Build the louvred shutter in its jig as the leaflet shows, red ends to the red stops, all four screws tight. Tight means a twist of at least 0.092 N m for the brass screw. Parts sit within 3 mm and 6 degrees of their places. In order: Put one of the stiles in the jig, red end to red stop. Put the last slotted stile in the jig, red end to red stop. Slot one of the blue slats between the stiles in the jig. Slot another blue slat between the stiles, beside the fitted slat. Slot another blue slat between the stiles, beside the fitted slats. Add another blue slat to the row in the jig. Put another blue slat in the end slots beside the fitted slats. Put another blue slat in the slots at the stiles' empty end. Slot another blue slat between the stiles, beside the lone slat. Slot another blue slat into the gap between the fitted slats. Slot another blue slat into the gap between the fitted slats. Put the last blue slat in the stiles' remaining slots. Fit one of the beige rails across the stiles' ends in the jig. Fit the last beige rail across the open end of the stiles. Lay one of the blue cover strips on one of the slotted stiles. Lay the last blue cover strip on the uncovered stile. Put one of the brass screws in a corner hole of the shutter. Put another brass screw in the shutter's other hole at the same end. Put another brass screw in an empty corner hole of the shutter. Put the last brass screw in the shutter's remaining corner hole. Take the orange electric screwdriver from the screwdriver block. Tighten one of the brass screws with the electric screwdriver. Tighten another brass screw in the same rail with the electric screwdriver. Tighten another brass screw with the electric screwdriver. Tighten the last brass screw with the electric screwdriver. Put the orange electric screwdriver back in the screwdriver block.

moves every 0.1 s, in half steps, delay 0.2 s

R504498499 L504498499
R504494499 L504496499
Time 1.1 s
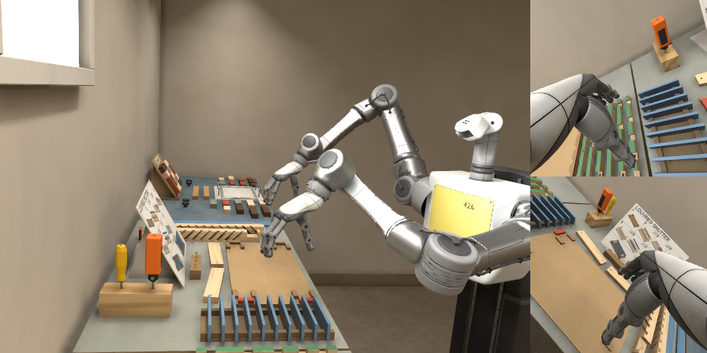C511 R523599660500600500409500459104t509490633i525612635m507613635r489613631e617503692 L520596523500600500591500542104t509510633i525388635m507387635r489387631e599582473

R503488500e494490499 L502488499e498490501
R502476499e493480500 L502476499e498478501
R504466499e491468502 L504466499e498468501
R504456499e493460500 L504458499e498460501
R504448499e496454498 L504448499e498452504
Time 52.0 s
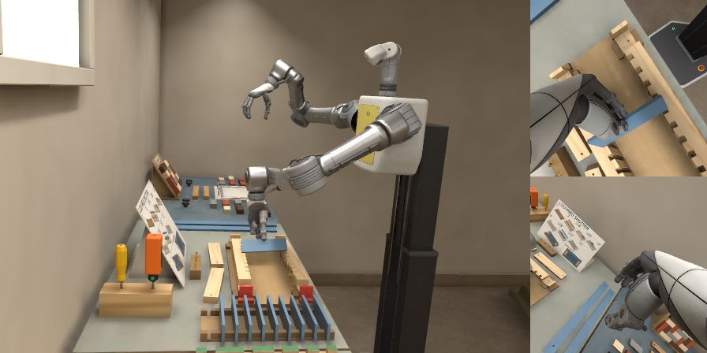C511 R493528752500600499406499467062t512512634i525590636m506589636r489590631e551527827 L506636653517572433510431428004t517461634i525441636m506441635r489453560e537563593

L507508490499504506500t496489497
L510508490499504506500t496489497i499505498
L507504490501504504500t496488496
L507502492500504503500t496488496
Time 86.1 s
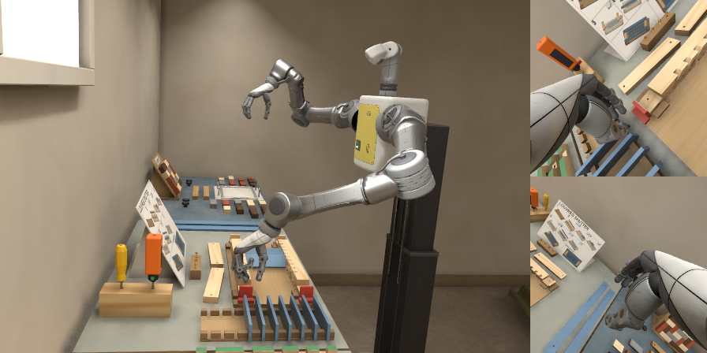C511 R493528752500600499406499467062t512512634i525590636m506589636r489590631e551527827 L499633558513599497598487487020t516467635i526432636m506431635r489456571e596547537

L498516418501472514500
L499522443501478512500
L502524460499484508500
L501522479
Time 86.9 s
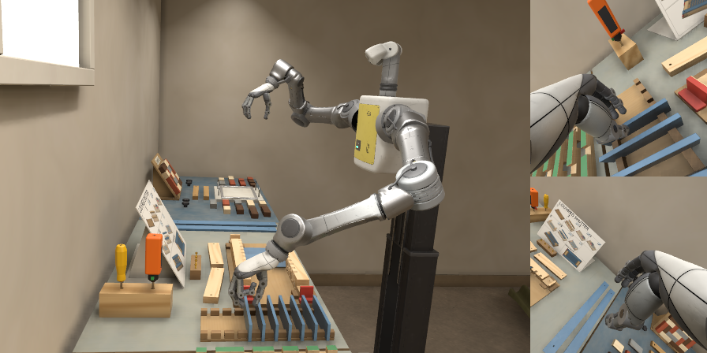C511 R493528752500600499406499467062t512512634i525590636m506589636r489590631e551527827 L498640535501600500599499514020t516467635i526432636m506431635r489456571e604555538

hold
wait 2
L501498504
hold
hold
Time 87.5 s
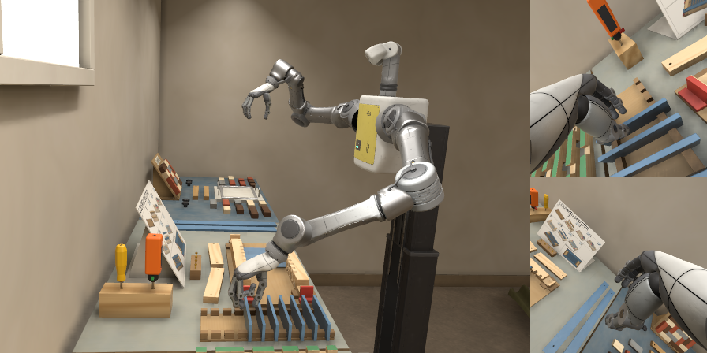C511 R493528752500600500406499467062t512512634i525590636m506589636r489590631e551527827 L497640535501600500599499514020t516467635i526432636m506431635r489456571e604555539

hold
L502504503
L501510504
L499520508
L497526510500502503500
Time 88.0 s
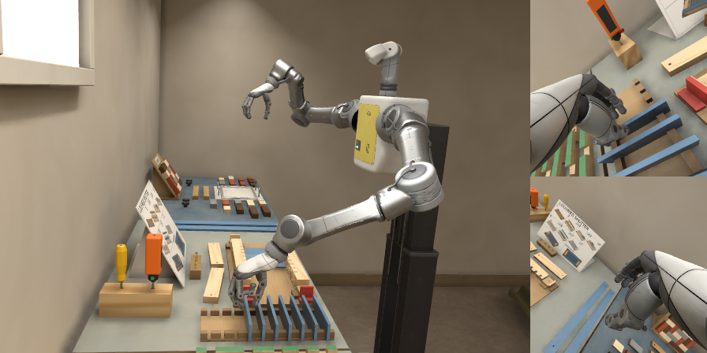C511 R493528752500600500406499467062t512512634i525590636m506589636r489590631e551527827 L497641535501600500599499514020t516467635i526432636m506431635r489456571e604555539

L499526508
L502518503
hold
hold
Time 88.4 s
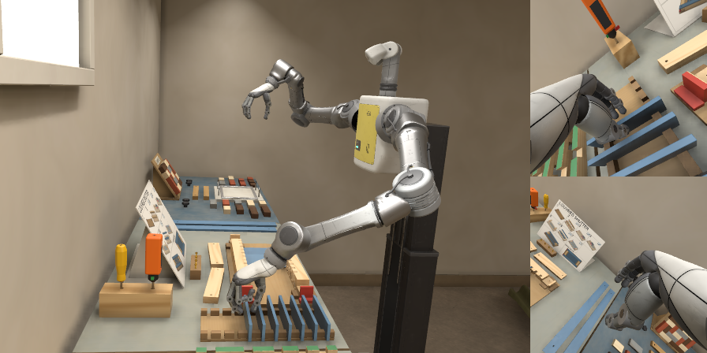C511 R493528752500600500406499467062t512512634i525590636m506589636r489590631e551527827 L497646537500600500599500513020t516467635i526432636m506431635r489456571e603560541

L503498500
hold
hold
hold
L501496502t501495500i500504500m500504500
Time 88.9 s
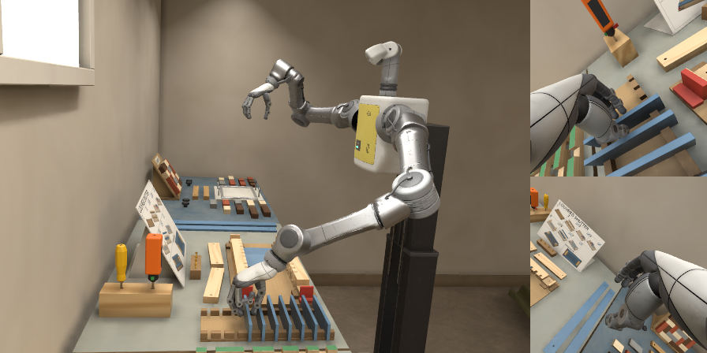C511 R493528752500600500406499467062t512512634i525590636m506589636r489590631e551527827 L497647537499600500599501513020t516467635i526432636m506431635r489456571e603560541

Lt501494500i500506500m500505500
Lt501494500i500506500m500505500
Lt501494500i500506500m500505500
Lt501494500i500506500m500505500
Lt500499500i500503500m500505500
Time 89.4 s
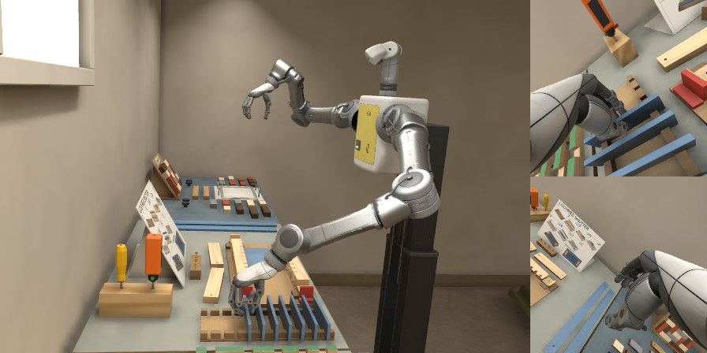C511 R493528752500600500406499467062t512512634i525590636m506589636r489590631e551527827 L497647537499600500599501513007t517461635i526438636m506438636r489456571e603560541

L503492500t501495498i499503499m500501499e492488496
L503482500t501489496i499505498m500502498r500500499e494482492
L503462500t502484494i498506497m500504497r500500497e499474488
L503448508502502499500t502485495i498508497m500506497e505468486
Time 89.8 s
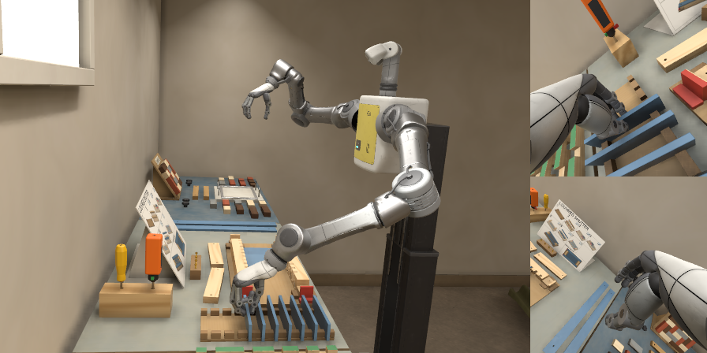C511 R493528752500600500406499467062t512512634i525590636m506589636r489590631e551527827 L497646537499600500599501513005t517461635i526440636m507439636r489456571e603559541

L503434518500506497500t501486495r500500497e499454483
L504436535501510494500t501487496r500500497
L503442556498516491500t501487496r500500497
L504458578499522488500t501487495r500500497
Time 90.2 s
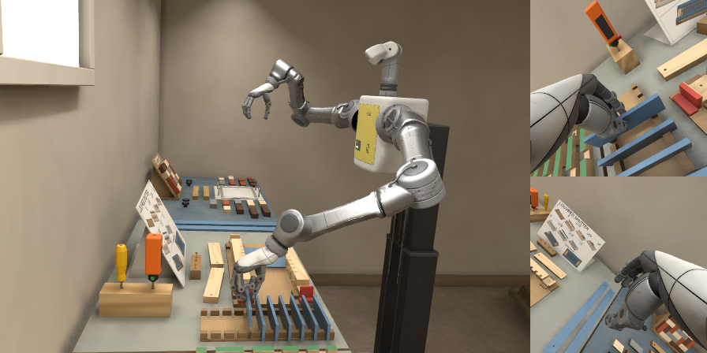C511 R493528752500600500406500467062t512512634i525590636m506589636r489590631e551527827 L497635539500600500599500510003t517459634i526440636m507439635r489456567e604553538

L502472597499528486500t501486495r500499497
L501486613499532483500t501486495r500499497
L502492620498534481500t501486495
L503494619498534481500t501486495r500499498
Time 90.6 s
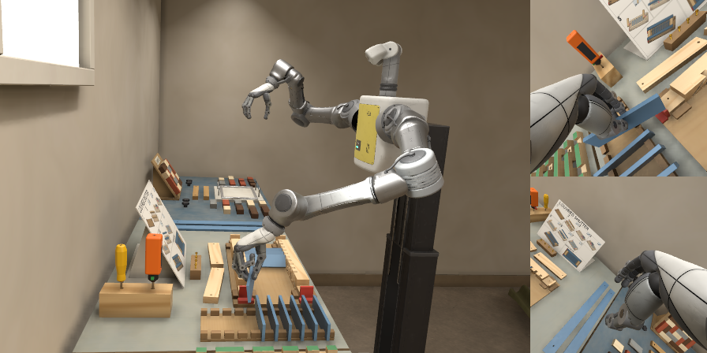C511 R493528752500600500406499467062t512512634i525590636m506589636r489590631e551527827 L498628558510599497599490491003t517459634i526440636m507439635r489455562e599545536

L505494615498534481500t501486495
L505494615498534481500t501487496r499498499
L502496617495534484500t501487496
L502498620492534483500t501486495
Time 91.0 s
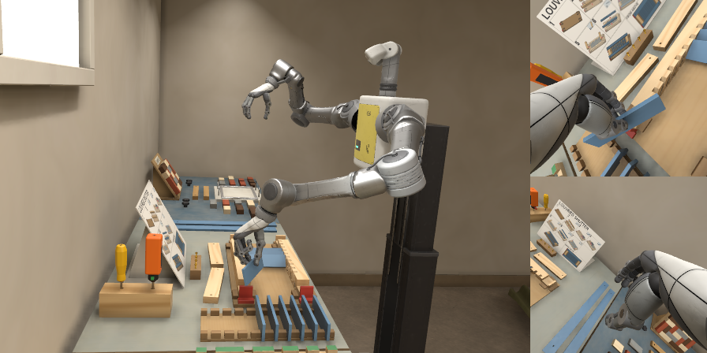C511 R493528752500600500406500467062t512512634i525590636m506589636r489590631e551527827 L499627578520598492594479472003t517459634i526440636m507439635r489454561e591547538

L504496620492534483500t501486495e416516542
L506494619492534483500t501486495
L505492615491532485500t501487495
L505490618490532487500t501487495
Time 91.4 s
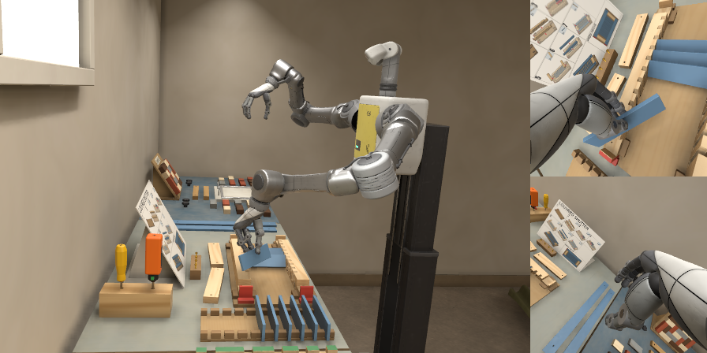C511 R493528752500600500406500467062t512512634i525590636m506589636r489590631e551527827 L499627601528594481581466452003t517459634i526440636m507439635r488453560e576551545

L504492616490534487500t501487496
L505498618489534486500t501486496
L508500615489534486500t501486496
L509500617489534489500t501486495
